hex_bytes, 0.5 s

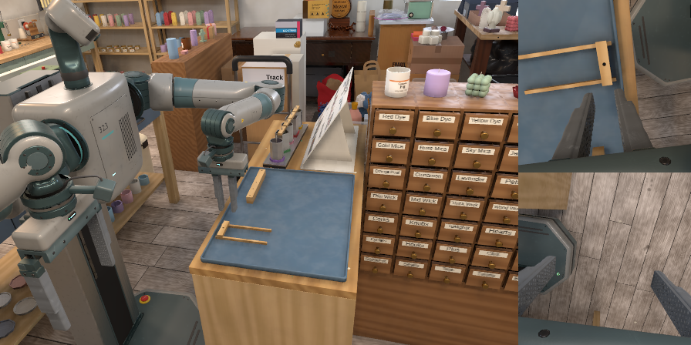R -318 477 465, 0 100 0, -18 0 -98, 128. L -127 643 922, 0 100 0, -97 0 25, 27. Camera 715, -3 50 86, 100 6 0

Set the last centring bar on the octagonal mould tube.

7FF80080080080080000092D818868800800800C99
